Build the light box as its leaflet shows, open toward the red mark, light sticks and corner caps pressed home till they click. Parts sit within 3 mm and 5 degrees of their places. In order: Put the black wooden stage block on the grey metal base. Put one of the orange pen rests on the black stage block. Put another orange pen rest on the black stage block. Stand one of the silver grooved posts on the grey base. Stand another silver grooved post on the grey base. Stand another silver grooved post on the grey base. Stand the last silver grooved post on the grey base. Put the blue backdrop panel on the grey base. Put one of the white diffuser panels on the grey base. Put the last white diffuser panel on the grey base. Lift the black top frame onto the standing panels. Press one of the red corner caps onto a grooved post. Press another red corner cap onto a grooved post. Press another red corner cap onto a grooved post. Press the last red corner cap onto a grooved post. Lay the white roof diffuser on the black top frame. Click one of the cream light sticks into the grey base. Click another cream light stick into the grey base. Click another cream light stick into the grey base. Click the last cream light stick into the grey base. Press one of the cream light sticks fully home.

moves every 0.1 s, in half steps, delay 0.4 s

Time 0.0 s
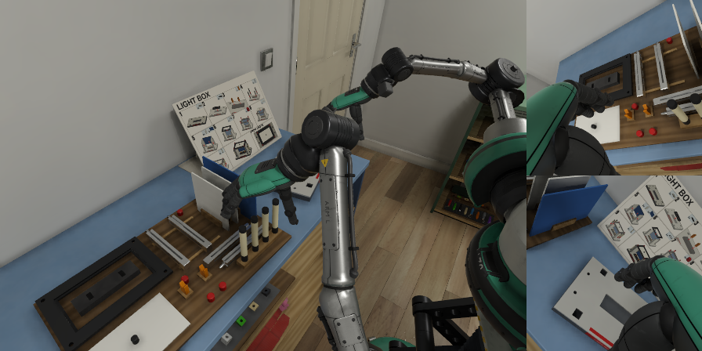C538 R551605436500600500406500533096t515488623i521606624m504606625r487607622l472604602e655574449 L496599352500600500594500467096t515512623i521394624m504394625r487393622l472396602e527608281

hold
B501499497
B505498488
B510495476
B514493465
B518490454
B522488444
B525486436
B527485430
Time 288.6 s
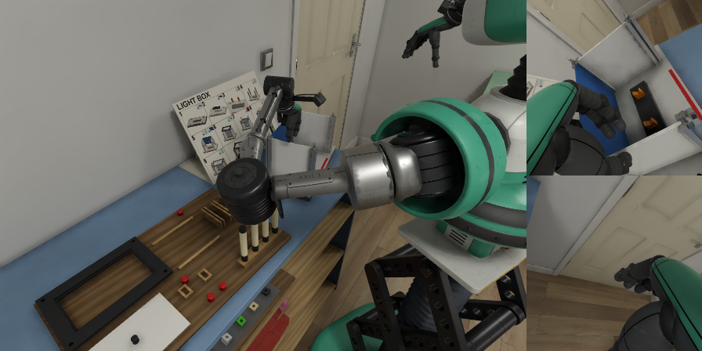C538 R627575505500600500453500588096t515488623i521606624m504606625r487607622l472604602e711536438 L519616456499600503465502406022t515472624i524434626m506435626r490460566l479461560e489588354

L454478443498486499500t500502500i500498500m500499500
L455484448498486499500t500506500i500494500m500494500
L464490459498488499500t501502500i500499500m500499500
L480494476t501505500i500496500m500496500
L493498490500498500500
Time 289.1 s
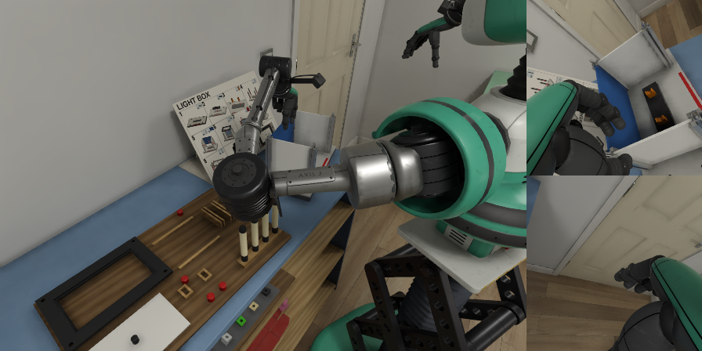C538 R628575505500600500453500588096t515488623i521606624m504606625r487607622l472604602e711536438 L514604450499600503471502404029t514475624i524431626m506431626r490460566l479461560e488583349

hold
L498500499t500501500
hold
hold
hold
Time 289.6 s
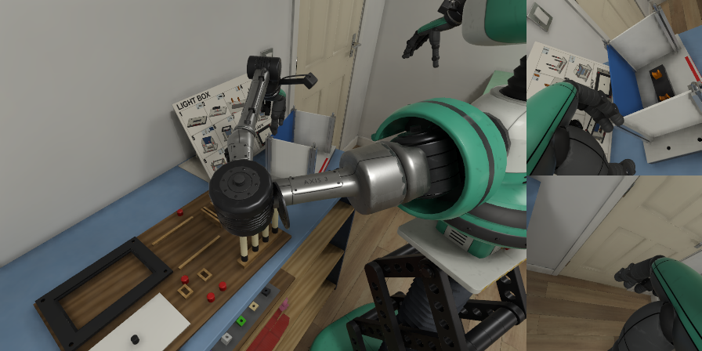C538 R628575505500600500453500588096t515488623i521606624m504606625r487607622l472604602e711536438 L506601441499600502479502402040t515481624i524426626m506426626r490460566l479461560e489578337

L494502500500498500500
L476506497498494499500e500490492
L448512491498488499500
L418516483498482501500e504478472
L390524469496476501500
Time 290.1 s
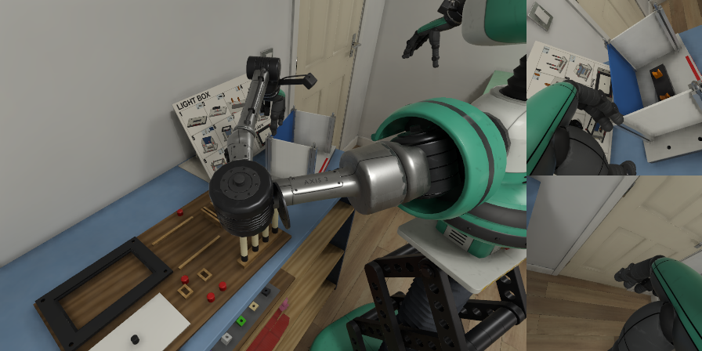C538 R627575505500600500453500588096t515488623i521606624m504606625r487607622l472604602e711536438 L506601441499600502479502402042t515482624i524425626m506425626r490460566l479461560e489578337

L364526453498470501500e509474453
L341534430498464501500
L326534403499458502500
Re501500498 L323542370499452502500e527486433
L327546342501448502500
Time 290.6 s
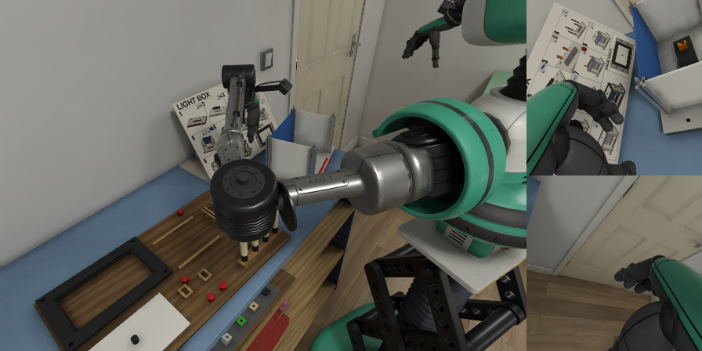C538 R628575505500600500453500588096t515488623i521606624m504606625r487607622l472604602e711536438 L486606436499600499494499400042t515482624i524425626m506425626r490460566l479461560e489574332

Re498500501 L329556312503444503500e540506426
L356566299504448501500e540516432
Re502504501 L393570305502452501500e539522443
L422574313500456500500e538524448
Re502500501 L451568336500464500500e535524458
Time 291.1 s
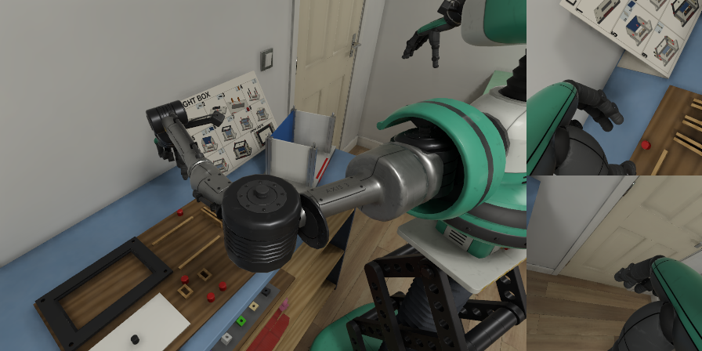C538 R628575505500600500453500588096t515488623i521606624m504606625r487607622l472604602e711536438 L440617404498600498536499407042t515482624i524425626m506425626r490460566l479461560e495569316

L472564365500470500500
L486550402500478500500e521516479
L495534438498486499500
L497514474
L500502494
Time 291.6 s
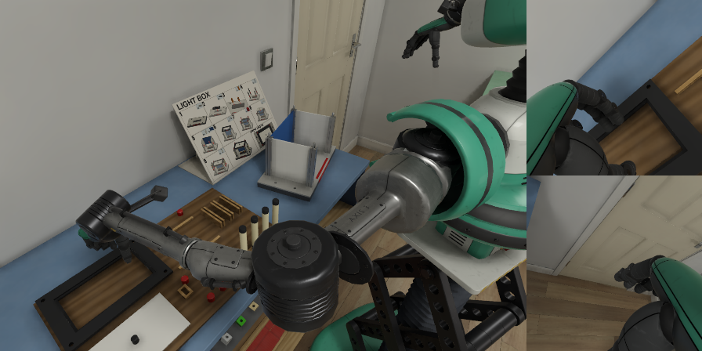C538 R627575504500600500453500588096t515488623i521606624m504606625r487607622l472604602e711537439 L417636356500600500569500428042t515482624i524425626m506425626r490460566l479461560e505575301

hold
hold
hold
hold
hold
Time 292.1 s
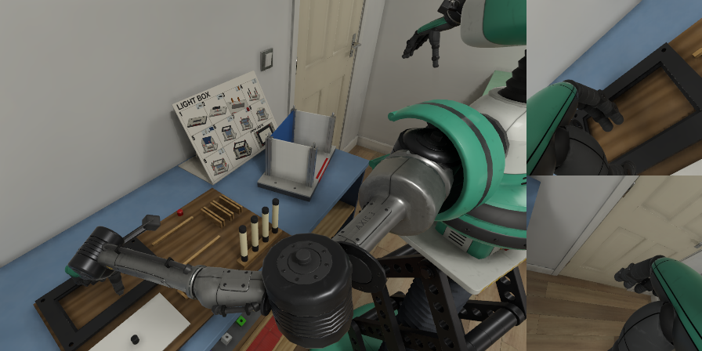C538 R627575505500600500453500588096t515488623i521606624m504606625r487607622l472604602e711537439 L415642344500600500575500434042t515482624i524425626m506425626r490460566l479461560e509577298

L499500502
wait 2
L500502500
L500506500
L501518498
L501532498
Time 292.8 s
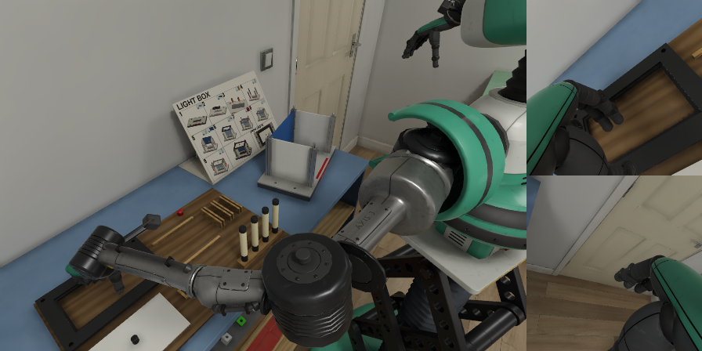C538 R627575505500600500453500588096t515488623i521606624m504606625r487607622l472604602e711537439 L415642345500600500575500434042t515482624i524425626m506425626r490460566l479461560e509577298

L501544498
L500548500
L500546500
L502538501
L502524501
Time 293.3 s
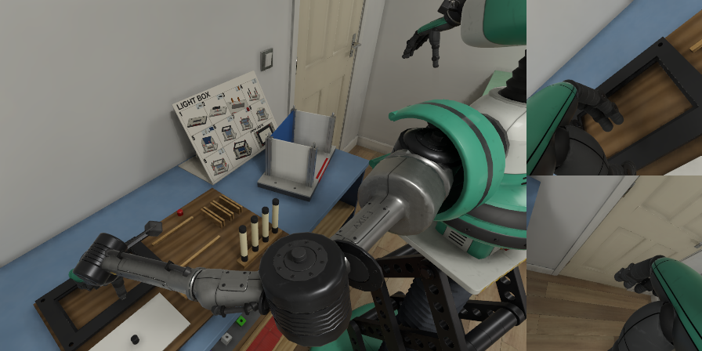C538 R628575505500600500453500588096t515488623i521606624m504606625r487607622l472604602e711537439 L415647344500600500575500434042t515482624i524425626m506425626r490460566l479461560e508577298

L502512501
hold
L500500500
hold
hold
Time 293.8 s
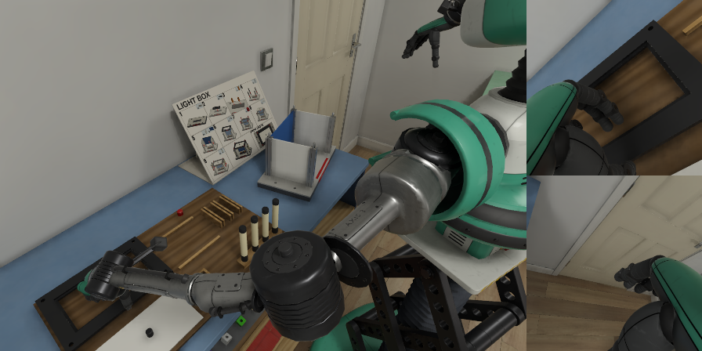C538 R627575505500600500453500588096t515488623i521606624m504606625r487607622l472604602e711537439 L415657344500600500575500434042t515482624i524425626m506425626r490460566l479461560e506579301

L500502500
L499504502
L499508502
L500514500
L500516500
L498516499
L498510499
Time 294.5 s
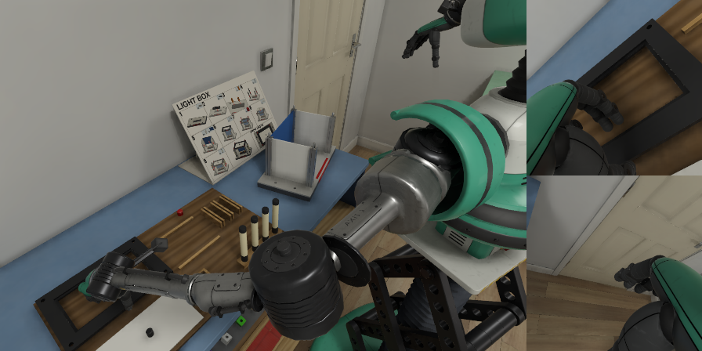C538 R627575505500600500453500588096t515488623i521606624m504606625r487607622l472604602e711537439 L415658345500600500575500434042t515482624i524425626m506425626r490460566l479461560e506579301

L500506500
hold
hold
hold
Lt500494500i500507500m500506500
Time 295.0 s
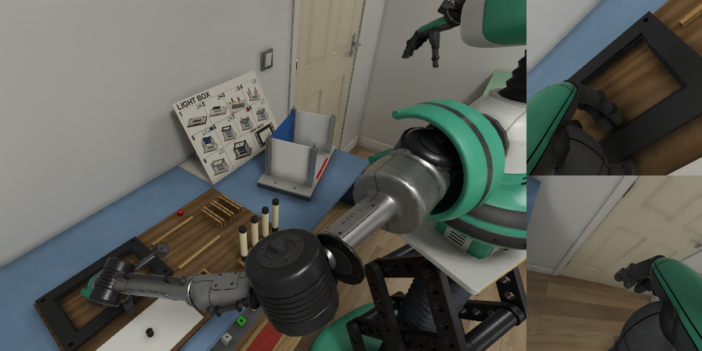C538 R627575505500600500453500588096t515488623i521606624m504606625r487607622l472604602e711537439 L415661345500600500575500434042t515482624i524425626m506425626r490460566l479461560e505580303

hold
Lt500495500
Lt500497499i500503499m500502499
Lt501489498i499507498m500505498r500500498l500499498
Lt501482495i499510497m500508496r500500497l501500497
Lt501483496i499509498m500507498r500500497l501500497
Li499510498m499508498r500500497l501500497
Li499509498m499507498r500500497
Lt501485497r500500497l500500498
